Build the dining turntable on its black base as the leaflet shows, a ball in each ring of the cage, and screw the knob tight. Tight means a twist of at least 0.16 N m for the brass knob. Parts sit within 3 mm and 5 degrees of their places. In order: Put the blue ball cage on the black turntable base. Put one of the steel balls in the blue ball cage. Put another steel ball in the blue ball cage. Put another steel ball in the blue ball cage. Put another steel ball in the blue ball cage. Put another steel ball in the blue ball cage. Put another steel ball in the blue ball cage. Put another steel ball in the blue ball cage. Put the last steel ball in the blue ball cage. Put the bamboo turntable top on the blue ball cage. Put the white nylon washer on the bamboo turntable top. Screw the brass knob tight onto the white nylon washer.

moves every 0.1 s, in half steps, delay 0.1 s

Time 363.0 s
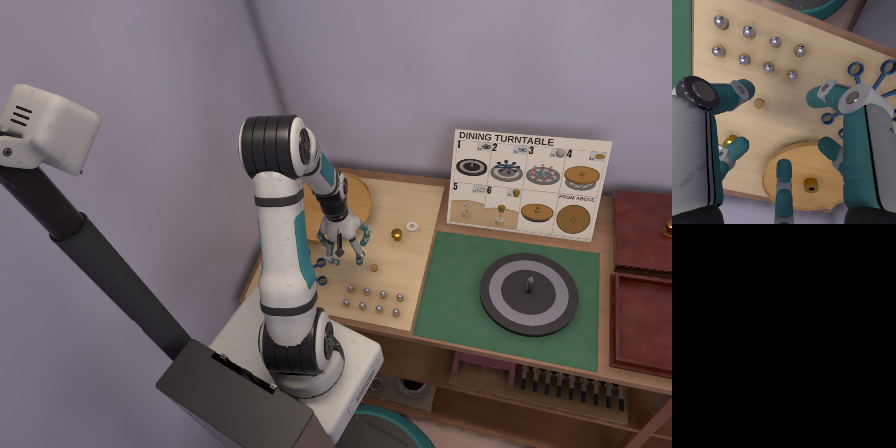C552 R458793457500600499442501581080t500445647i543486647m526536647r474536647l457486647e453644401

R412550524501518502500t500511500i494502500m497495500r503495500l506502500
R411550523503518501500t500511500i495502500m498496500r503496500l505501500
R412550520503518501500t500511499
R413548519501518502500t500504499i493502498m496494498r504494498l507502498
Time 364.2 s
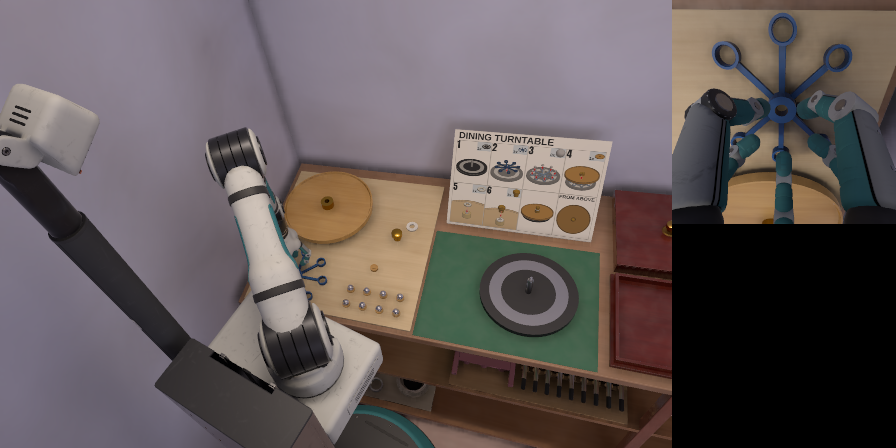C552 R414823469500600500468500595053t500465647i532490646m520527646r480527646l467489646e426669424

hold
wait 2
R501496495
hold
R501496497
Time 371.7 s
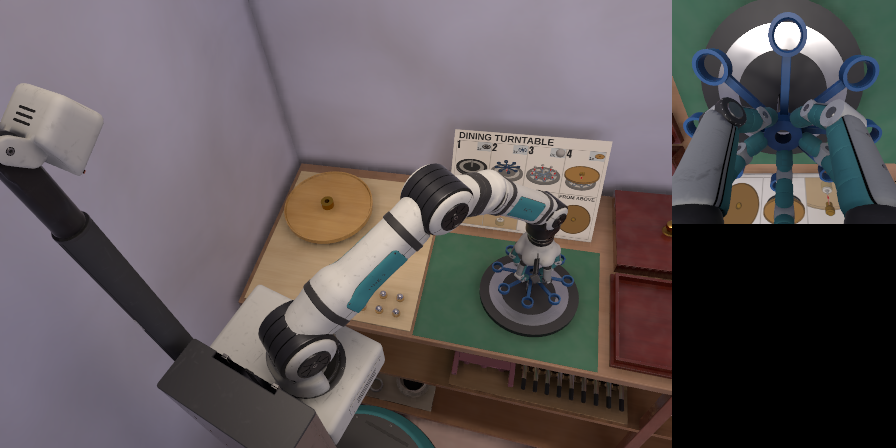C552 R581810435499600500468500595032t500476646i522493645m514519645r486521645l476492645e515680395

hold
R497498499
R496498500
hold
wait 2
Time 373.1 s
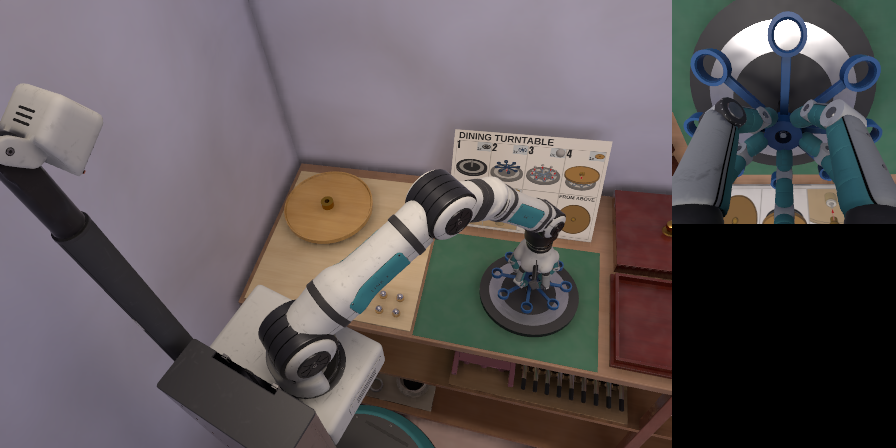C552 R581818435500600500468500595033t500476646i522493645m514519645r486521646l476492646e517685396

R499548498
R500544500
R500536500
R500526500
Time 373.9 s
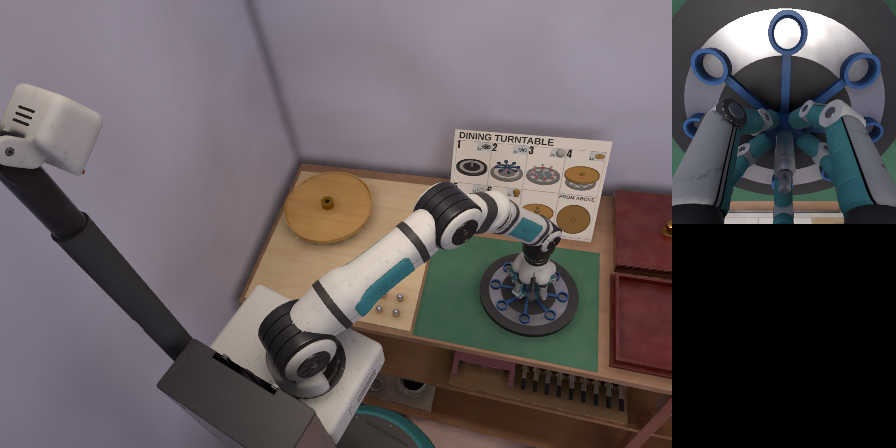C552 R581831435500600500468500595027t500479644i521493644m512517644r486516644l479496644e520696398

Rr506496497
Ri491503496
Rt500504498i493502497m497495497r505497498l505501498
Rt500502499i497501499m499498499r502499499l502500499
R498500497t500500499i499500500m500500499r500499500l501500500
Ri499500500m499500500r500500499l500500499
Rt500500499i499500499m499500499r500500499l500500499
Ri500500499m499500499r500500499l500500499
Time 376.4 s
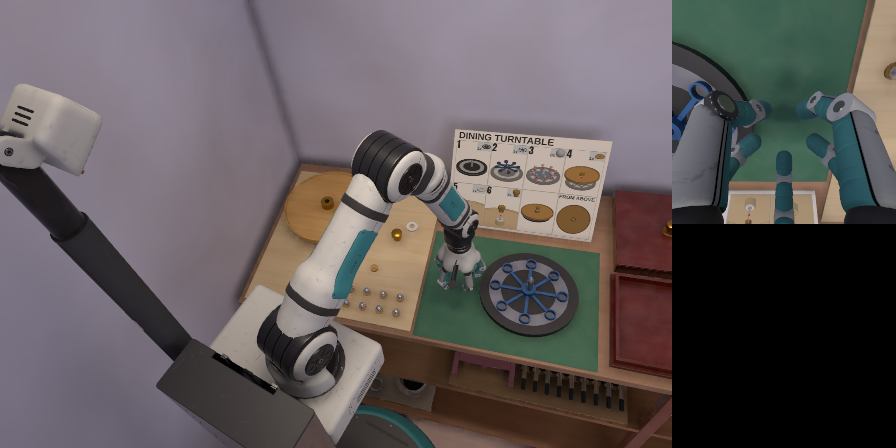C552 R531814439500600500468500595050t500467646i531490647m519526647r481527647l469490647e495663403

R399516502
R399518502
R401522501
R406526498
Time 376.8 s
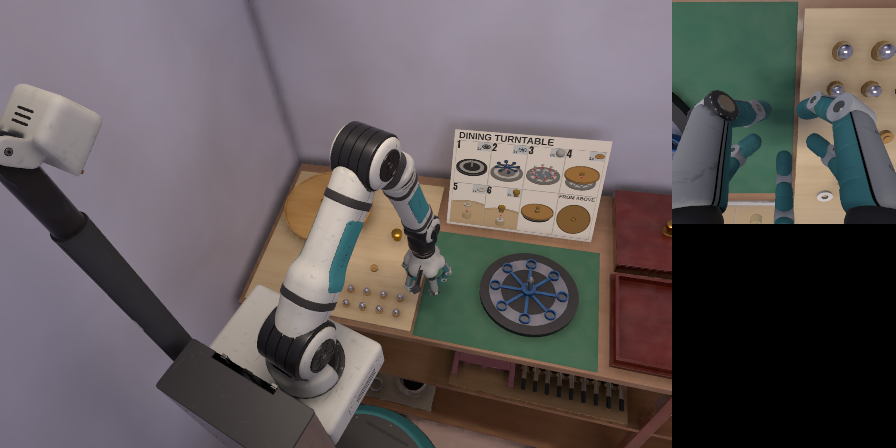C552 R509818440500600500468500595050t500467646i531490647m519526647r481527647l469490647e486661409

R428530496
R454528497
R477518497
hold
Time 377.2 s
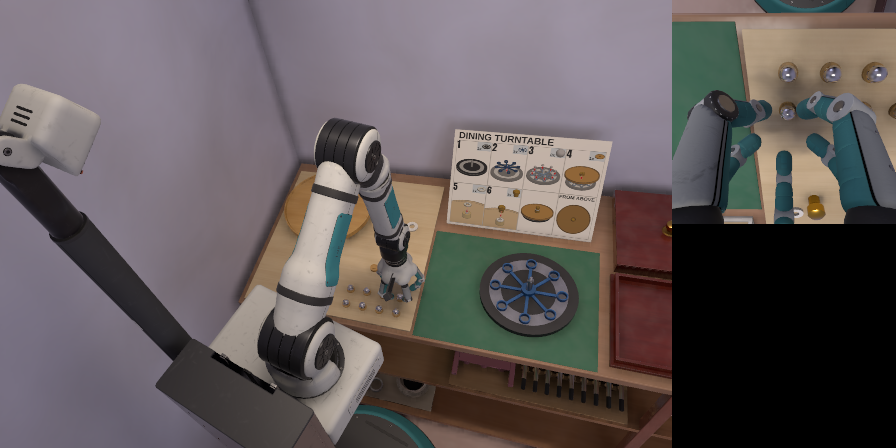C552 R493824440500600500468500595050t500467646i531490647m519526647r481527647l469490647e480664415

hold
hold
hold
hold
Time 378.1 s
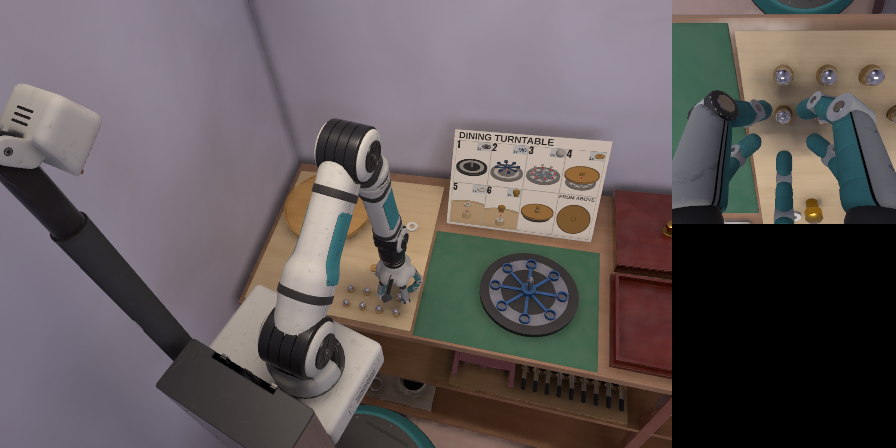C552 R492825440500600500468500595050t500467646i531490647m519526647r481527647l469490647e480665416

R502528499t500504500i495501500m497496500r503496500l505502500
R503534498t500504500i495502500m497496500r503496500l505502500
R504534500502498499500t500504501i495501500m497496500r503496500l505502500
R503530498t500501500i497501499m498498499r501498499l503501499
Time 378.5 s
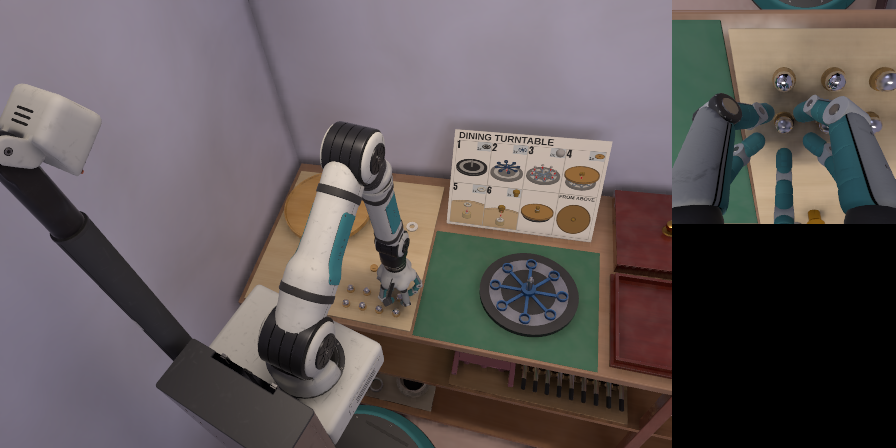C552 R492831440500600500468500595041t500471646i527491647m517523647r483523647l473492647e481669419

R503522498t500505498i492502497m495494497r504494497l508502497
R501510497t500501500i499500500m500499500r500499500l501500500
Rt500504499i496501499m498497499r502497499l504501499
Rt500505498i494502497m496494497r504494497l506502497
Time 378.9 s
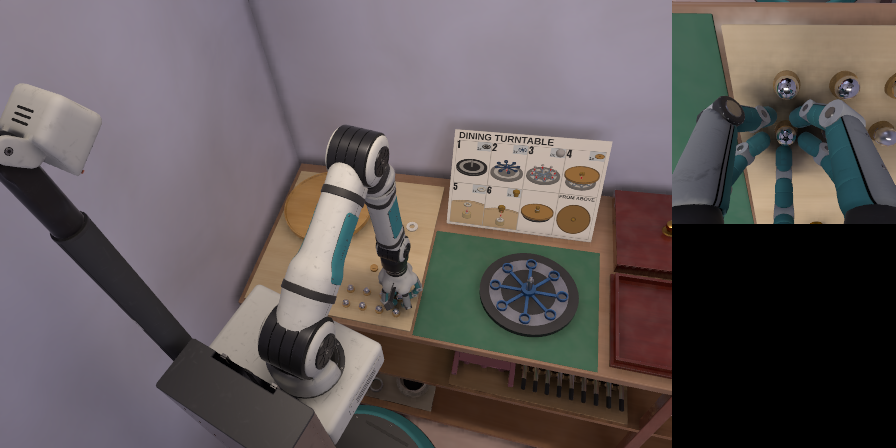C552 R493836440500600500467500595033t500475646i522493646m514519646r486520645l478493646e483673421

Rt500499500i501500500m500501500r500501500l499500500
Rt500499502i502500502m501502502r499502502l498499502
R502500499t500501502i500500503m500501503r500501503l500500503
R503500498t500507501i494502502m497496502r503496502l506502502
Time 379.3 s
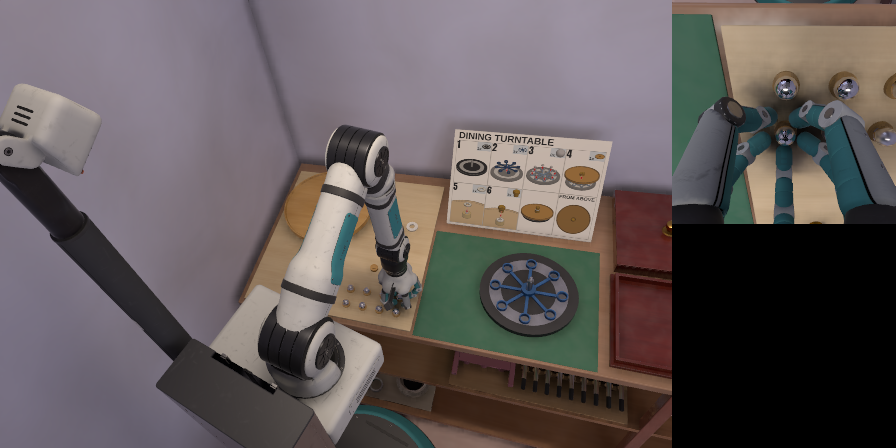C552 R493836440500600500467500595032t500475646i522493646m513519646r486519646l478493646e483673421

Rt500510500i495501500m495492500r506492500l505502500
Rt500505500i494502500m497495500r503495500l506502500
Rt500505499i495501499m499499499r503495499l505502499
Rt500502498i494502497m496495497r502497497l505502497
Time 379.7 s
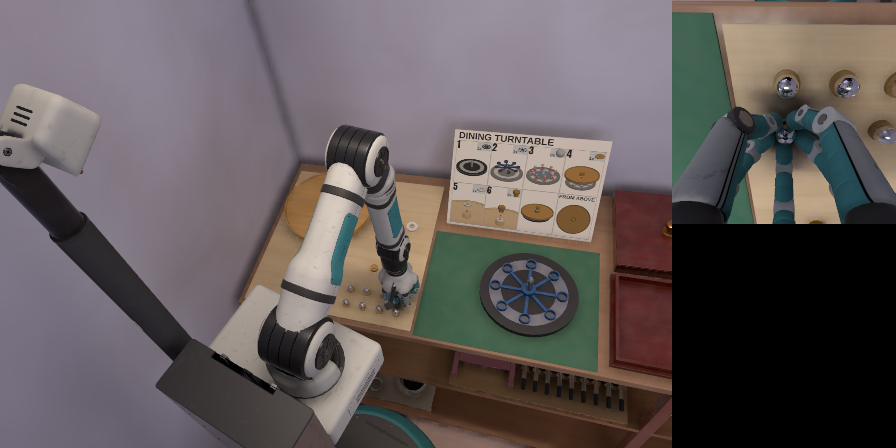C552 R493835440500600500467500594018t500484647i517494647m511515647r490514647l484495647e483673421

Rt500505496i491503494m494491494r506493494l508503494
R501498497t500507495i488504492m492488492r508490492l511503493
R502482496t500506497r507491494
R507460496t500505498i491504495m494491495r506493496l508502496
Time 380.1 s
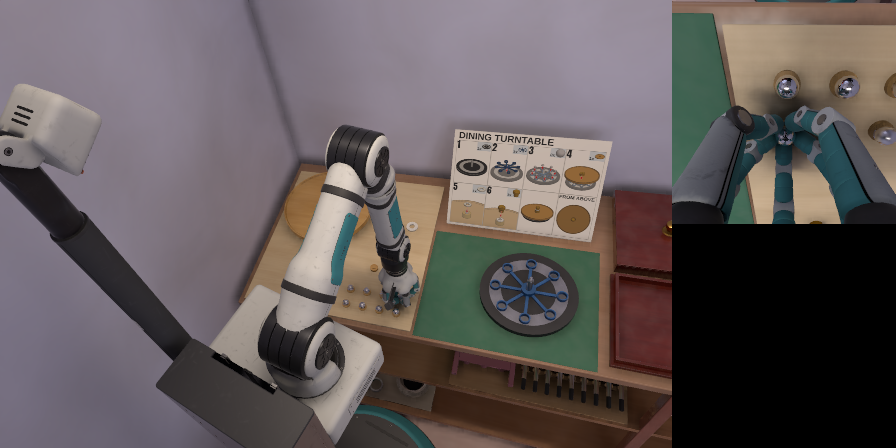C552 R493834440500600500467500595016t500485645i515495646m510514646r490512645l486495645e483672420

R521440497t500503499i493503496m495493496r505495497l506502497
R542432496
R565438492
R583446490t500504498i492504496
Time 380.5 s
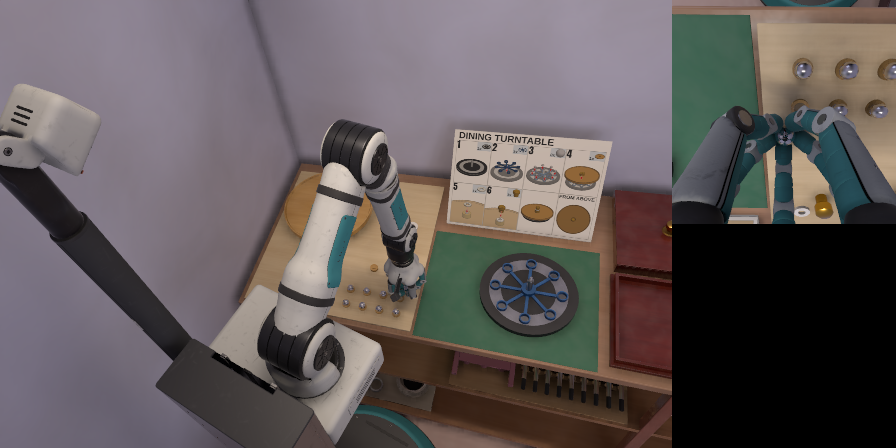C552 R500823439500600501467500595016t500485646i515494646m510514646r490513646l486495646e483664414

R596454489
R602462488i492503496
R604470487m495492496
R604476487m495493496
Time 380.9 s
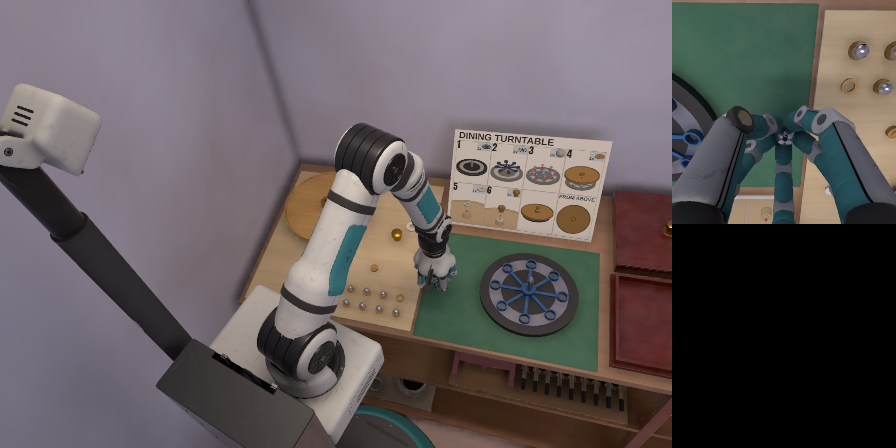C552 R521813437500600501467499595016t500485646i515494646m510514646r490513646l486495646e490659404

R603480485l506502497
R601482486i492504496
R601480486
R601480486
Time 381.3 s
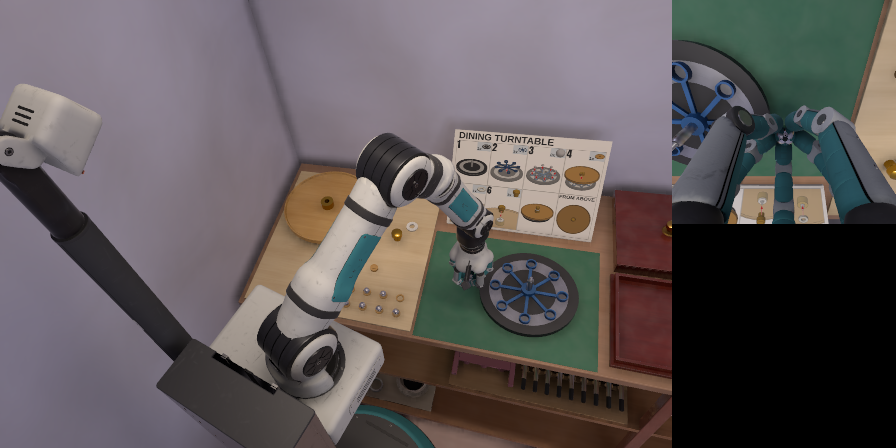C552 R543809435500600500467499595016t500485646i515494646m510514646r490513646l486495646e499662398

R601484486
R602488488
R604494487
R605502484
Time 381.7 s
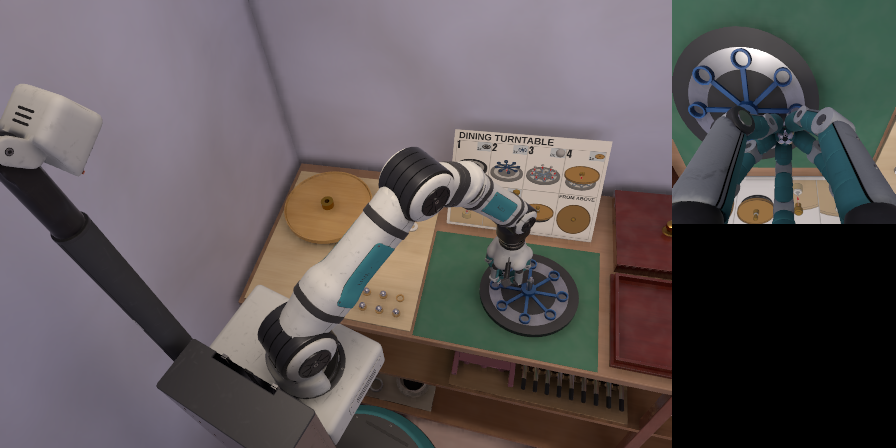C552 R566806432500600500467500595016t500485646i515494646m510514646r490513646l486495646e507668394

R606512486
R606522490i491504495m495492495r506495496l506503497
R599538490t500505498
R586554488t500506497i490505494m494490494r507493495l508504496
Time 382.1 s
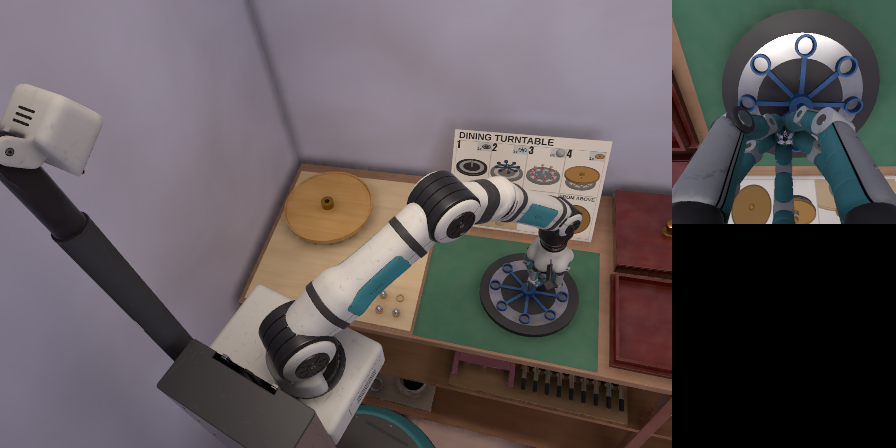C552 R592812430499600500467500594016t500485646i515494646m510513646r490513646l486495646e520687392

R563570488i489505493m493490493r508492494l509504495
R540578493
R519568496l509503495
R504548500m493490494
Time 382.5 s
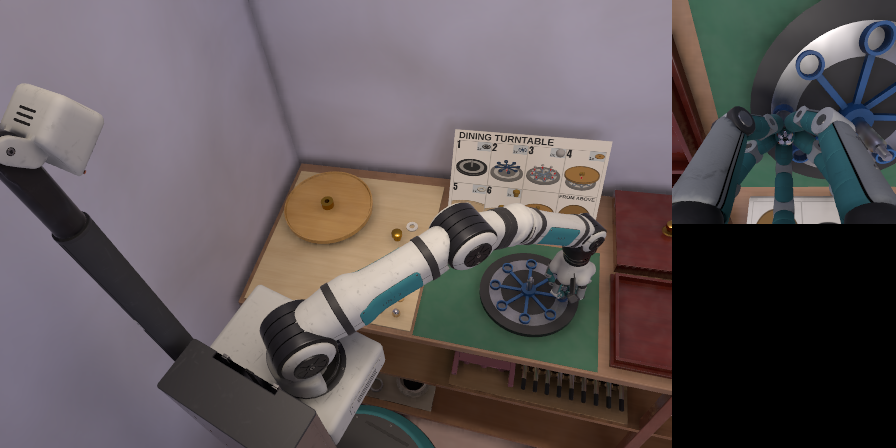C552 R602826428499600500467500595016t500485646i515495646m510513646r491513646l486496646e526703391

R498522501
hold
hold
R496504500t500503498i494503497m496495497r504496497l505502497
Rt500501500i499500500m500499500r500499500l501500500
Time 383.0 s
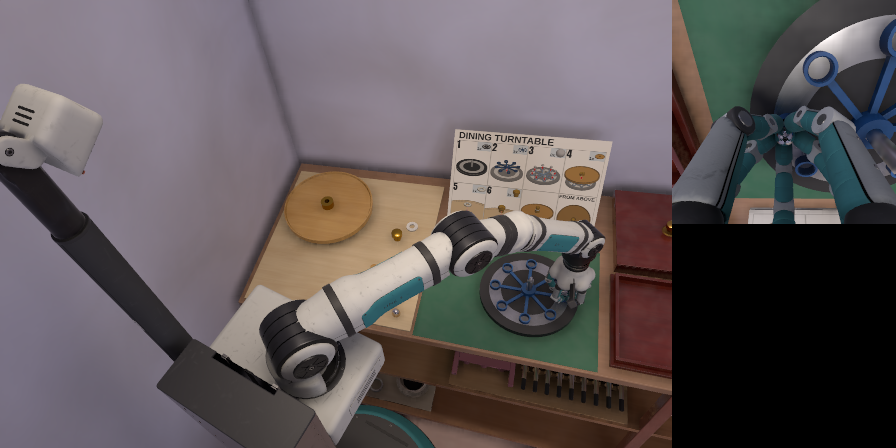C552 R603830428500600500467500595016t500485646i515494646m510513646r491513646l486495646e527709391

Rt500499500i501500500m500501500r500501500l499500500
Rm501501500r500501500
Rt500499499i502500500r500501499l499500499
R496500500t500499499i502499500m501502500
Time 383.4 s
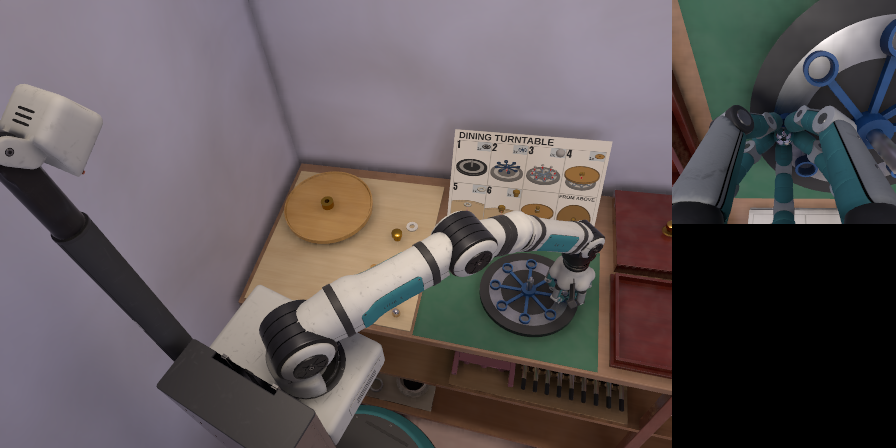C552 R603830428500600500467500595018t500483646i515494645m510513645r490514646l484495647e527709391

R496482500t500495500i506498501m504506501r497504500l496498500
R493456500t500492500i511497501m506509501r495507500l492497500
R482426501t500493501i508498501r496506501
R465412500i504499501m502503501r498503501
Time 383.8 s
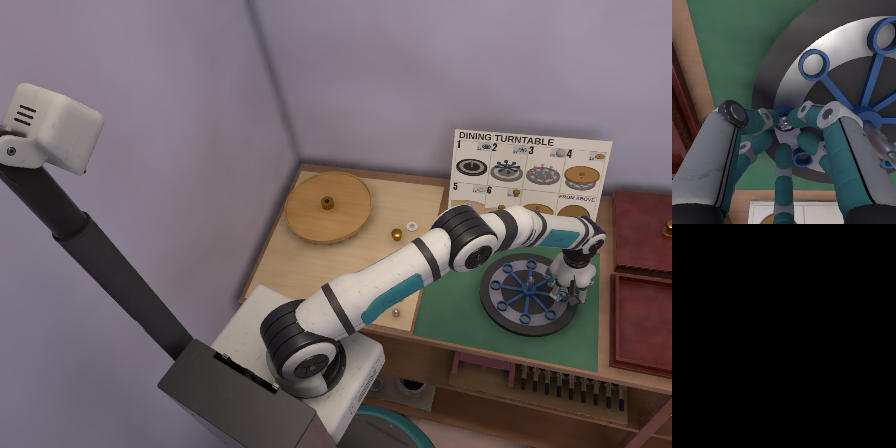C552 R602824428500600500467500595030t500477646i522492646m514519646r486518646l479493646e526705391

R439418499l498500501
R414432496
R399452495
R395470495
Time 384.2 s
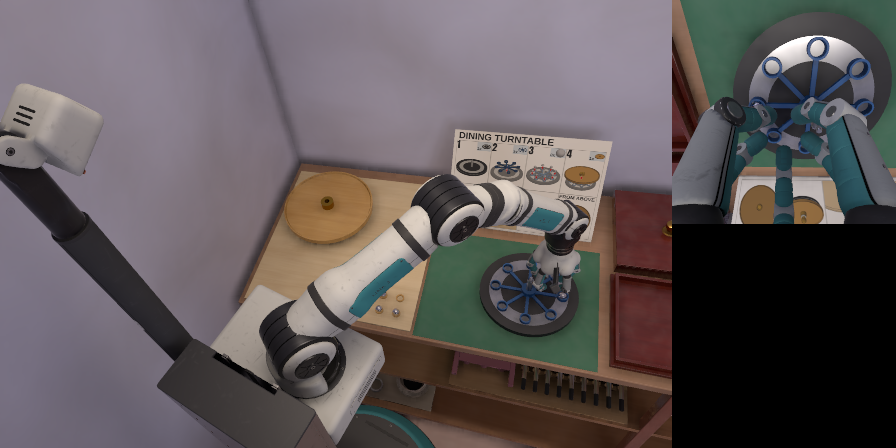C552 R585807428501600501467500595035t500475646i524492647m515521647r485520647l475492647e516677391

R389484496
R386490500
R388496499
R390502498
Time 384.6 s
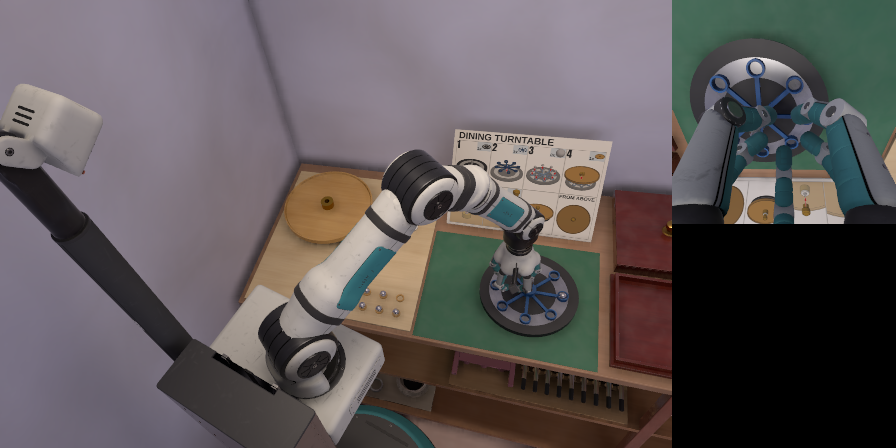C552 R563805428501600501467500595035t500475646i524492647m515521647r485520647l476492647e508666391

R390508498
R391512500
R391516500
R391518500
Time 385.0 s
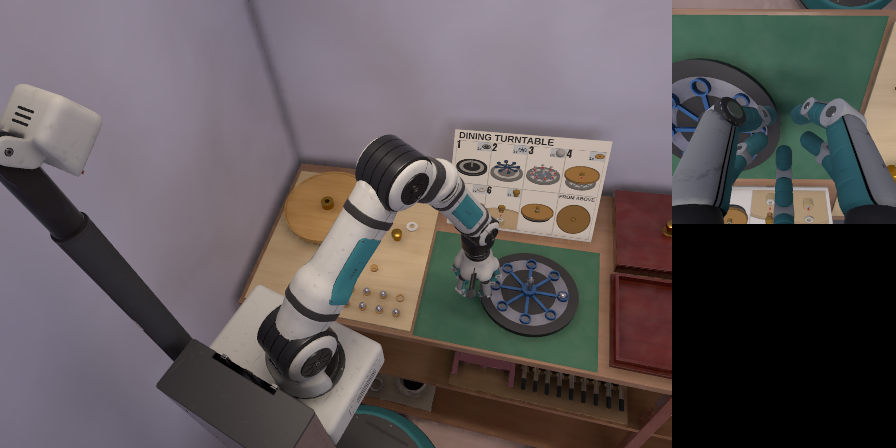C552 R540808428501600500467500595035t500475646i524492647m515521647r485520647l476492647e499659393

R388520499
R386524500
R389530501
R396534501
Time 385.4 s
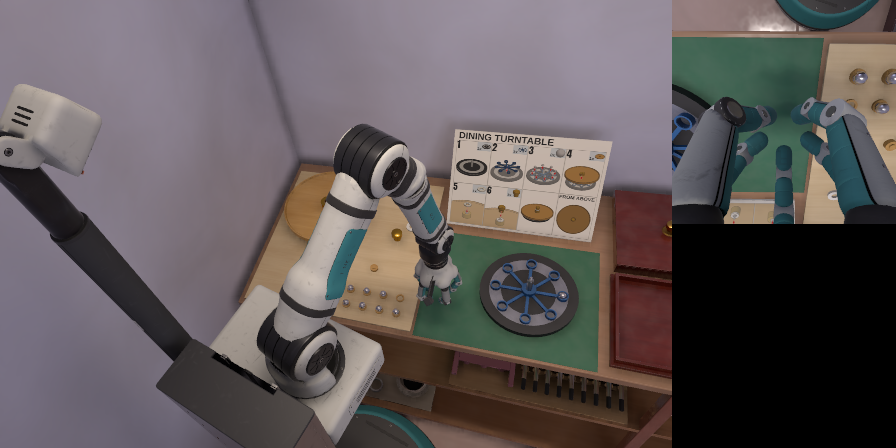C552 R515813428501600500468500595035t500475646i524492647m515521647r485520647l476492647e490656399

R402538500
R410538498
R428538496
R449536496
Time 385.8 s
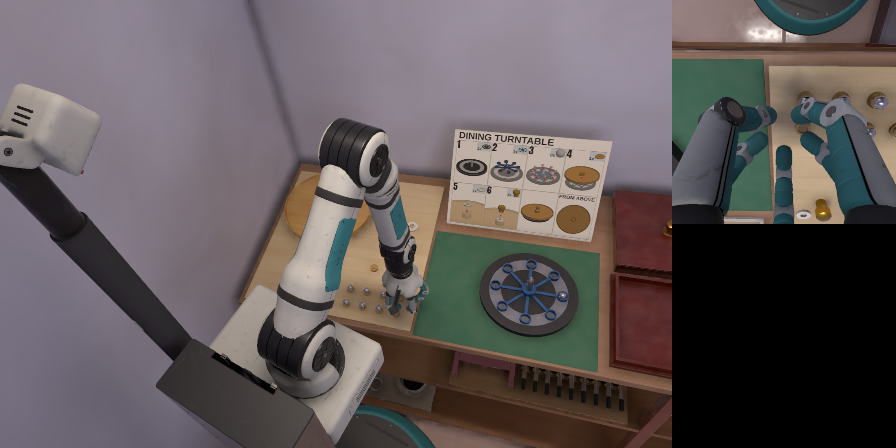C552 R493822428501600500467500595035t500475646i524492647m515521647r485520647l476492647e482660411

R472522496
hold
hold
hold
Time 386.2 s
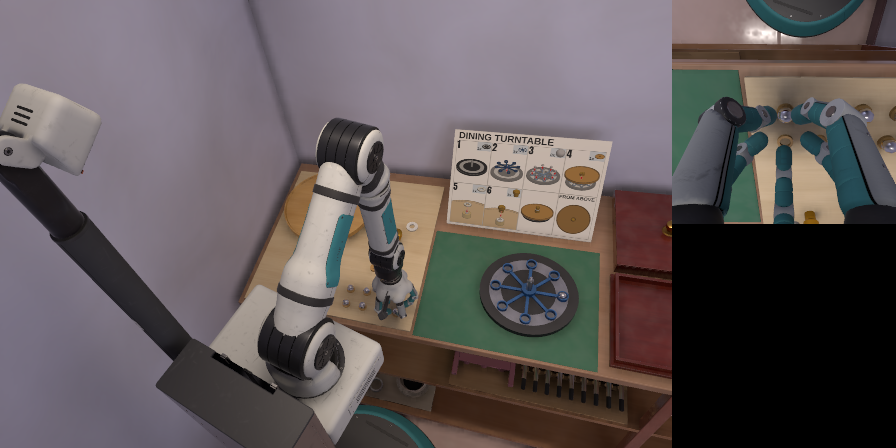C552 R489825428500600500467500595035t500475646i524492647m515521647r485520647l476492647e481662413

R499514498
R497528499
R497534499
R499534498
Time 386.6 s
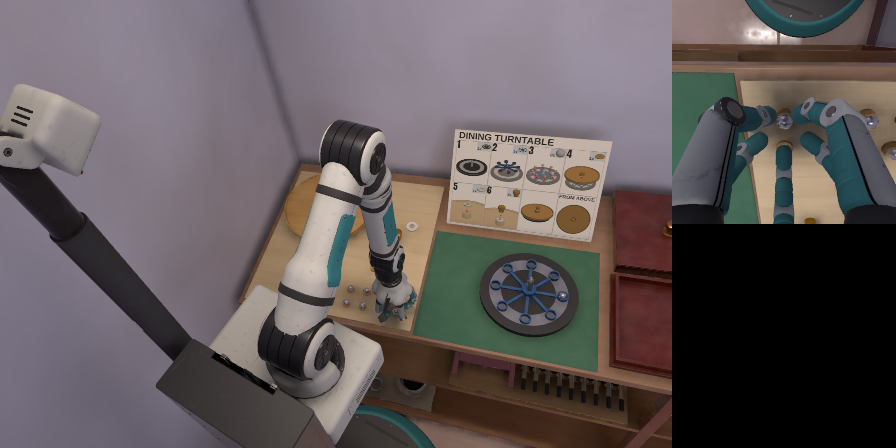C552 R489830428500600500467500595035t500475646i524492647m515521647r485520647l476492647e482667417

R499528498
R499518498
R500508500500500500500
hold
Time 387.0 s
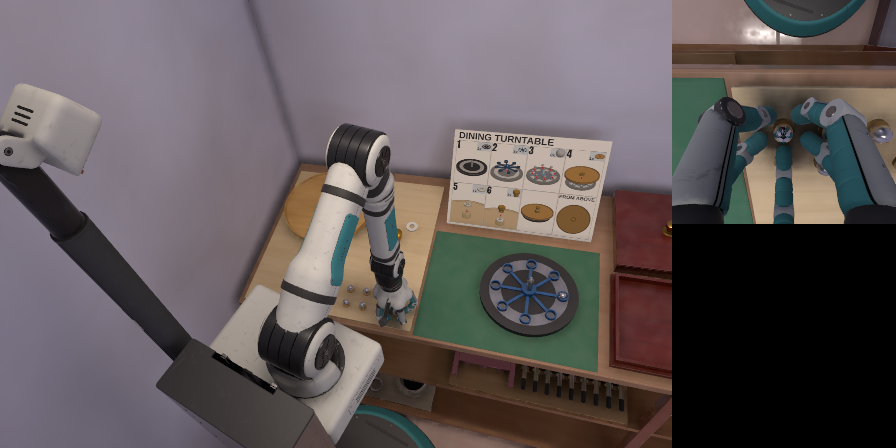C552 R489835428500600500467500595035t500475646i524492647m515521647r485520647l476492647e484671419

hold
hold
R501502497t500503500i497502500m497497500r502497500l504501500
R502504499t500507500i493503500m495494500r504494500l507502500
Rt500510500i490503500m494492500r506492500l510503500
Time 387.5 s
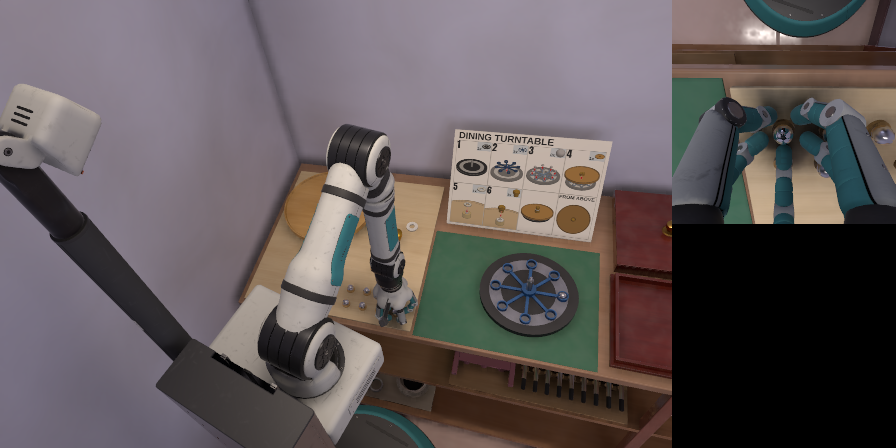C552 R489835428500600500467500595032t500476647i523492647m514519647r486519647l477493647e484672419

Rt500502500i497501499m498498499r502498499l503501499
Rt500505498i492502496m495493496r505493496l508503496
Rt500507496i489503494m493491494r507491494l511503494
Rt500508496i489504494m493490494r507491494l511504494
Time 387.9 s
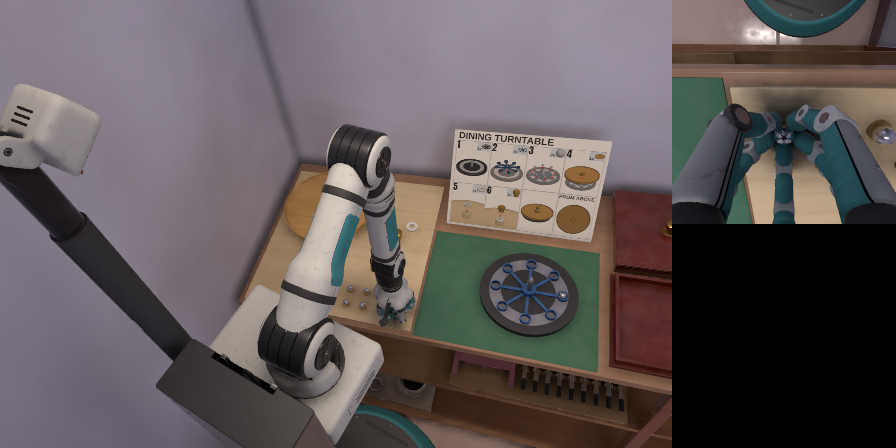C552 R489836429500600500467500595017t500483646i516495645m510513645r491513645l484495645e484672419

R501496497m494492495r506492495l510503495
R501480497
R505462497
R523444500
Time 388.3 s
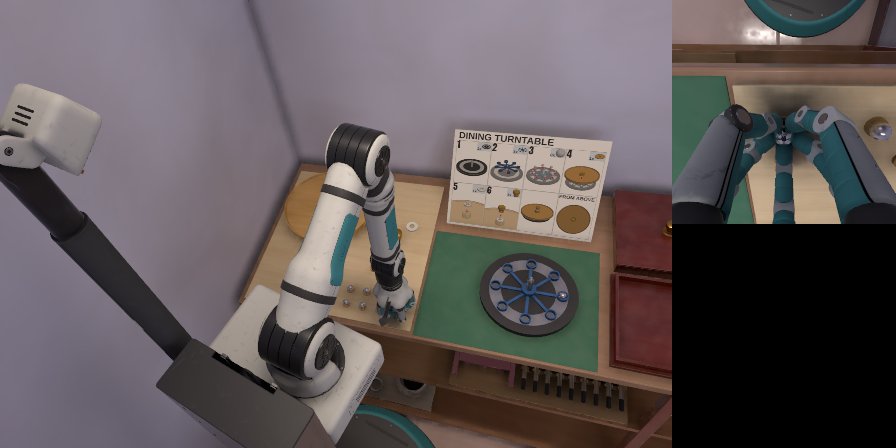C552 R489833428500600500467500595015t500483645i515495645m509512645r491512645l485495645e483670419

R544436504
R570438507
R591446511
R601454514
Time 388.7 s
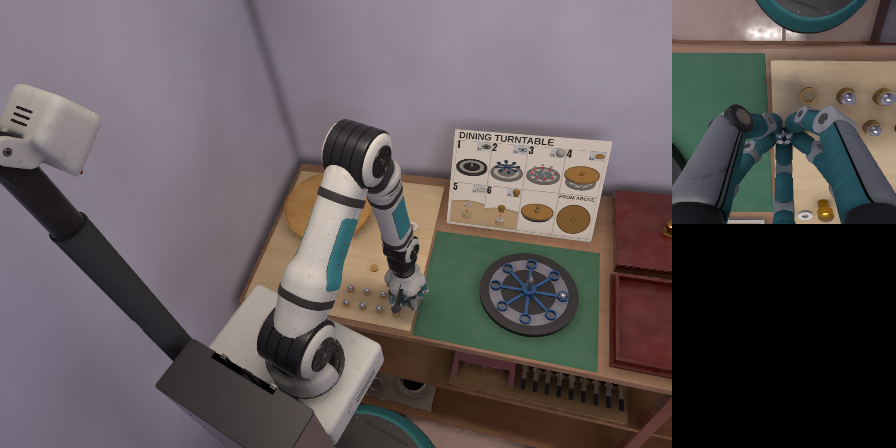C552 R503819431500600500467500595015t500484645i515495645m509512645r491512645l485495645e486659406

R605458512
R602466511
R599474513
R600480515
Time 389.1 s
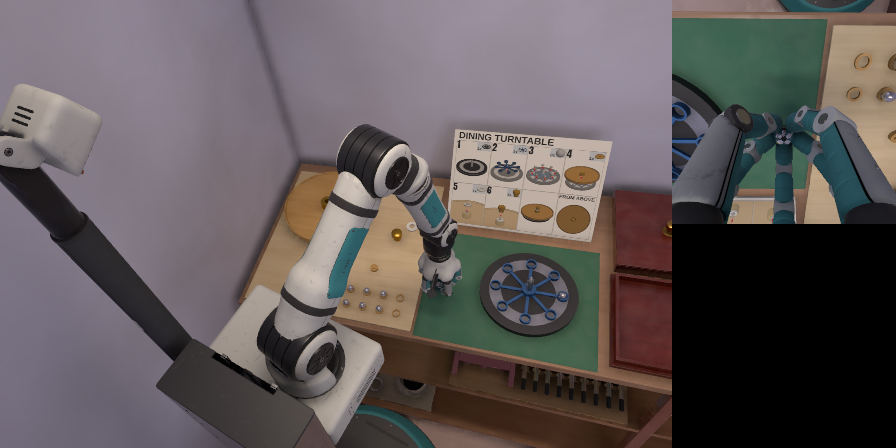C552 R523812433500600500467500595015t500484645i515495645m509512645r491512645l485495645e491658401

R602484516
R604486515
R606488514
R608490513
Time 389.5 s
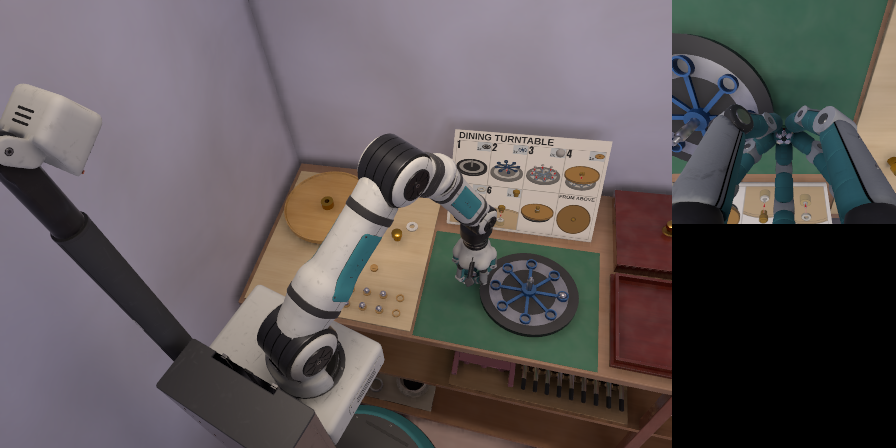C552 R546809437499600500467500595015t500484645i515495645m509512645r491512645l485495645e499663399

R608494513
R608498513i491503495m495492495r505492495
R606502514
R606510514
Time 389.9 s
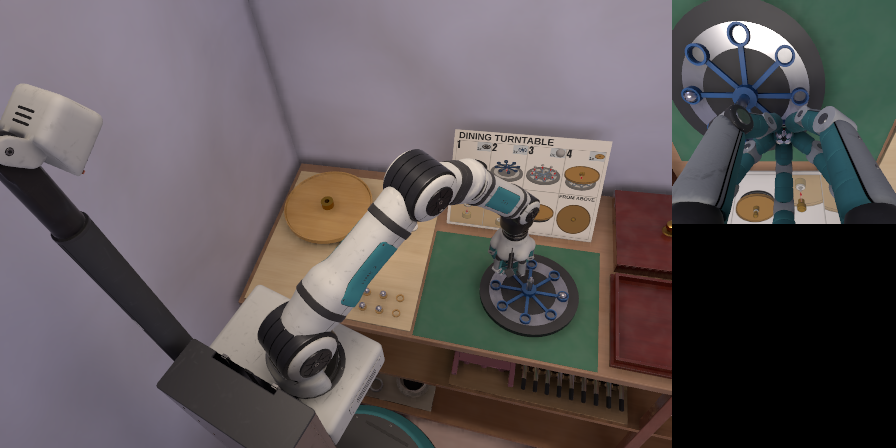C552 R569808440499600500467500595015t500484645i515495645m509512645r491512645l485495645e509673398

R603518513
R594528514
R586536512
R567554511
